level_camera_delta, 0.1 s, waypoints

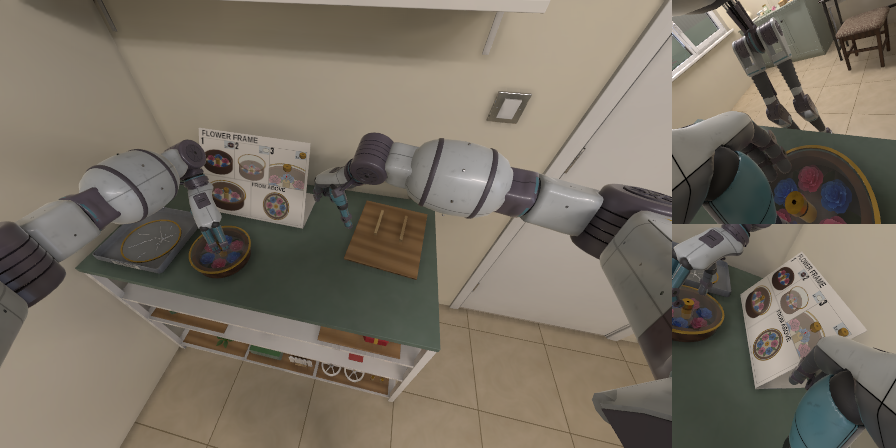R -13 543 554, 0 100 0, -65 0 76, 85, tips 21 -14 152, 22 128 153, 8 54 93. L -375 642 525, -1 100 0, -57 -1 82, 60, tips 21 -18 153, 33 -98 154, 9 -99 154. Base. Head -9 48. Camera 732, 0 74 67, 100 0 0

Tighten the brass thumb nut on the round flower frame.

R499499499500502500501t501500500i500502500m500501500 L510450490500500499499t500499500i500501500m500500500 B500500500 E501500
